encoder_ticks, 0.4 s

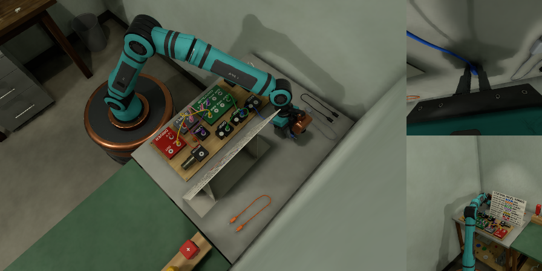R joints -39 27 84 -22 44 44, 829 542 4, 50 6 -86, -13 99 0, 17. Camera 1059 23 1019, -39 18 -90, 55 84 -7
1607,2357,3002,1797,2554,2550,17

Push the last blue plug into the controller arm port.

1599,2341,3040,1711,2494,2625,17
